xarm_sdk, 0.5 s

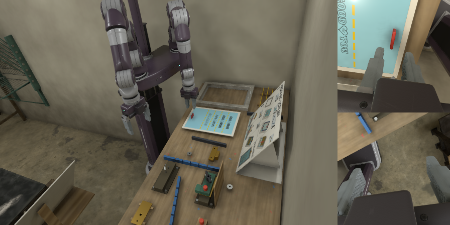R 322 -434 296, 0 0 -100, 0 -100 0, 94. L 259 -5 99, 0 0 -100, -96 -29 0, 30. Base. Camera 994 -870 904, -59 55 -59, 75 65 -15
right.set_servo_cartesian([322.1, -433.8, 296.4, -179.9, 0.1, 0.0])
right.set_gripper_position(850)
left.set_servo_cartesian([259.3, -5.0, 99.4, 179.8, 0.1, -73.4])
left.set_gripper_position(271)
base.move(0.0, 0.0, 0.0)

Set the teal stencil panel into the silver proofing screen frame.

right.set_servo_cartesian([322.1, -433.7, 296.4, -180.0, 0.0, 0.0])
left.set_servo_cartesian([262.4, -8.4, 63.4, 180.1, 0.1, -73.4])
left.set_gripper_position(227)
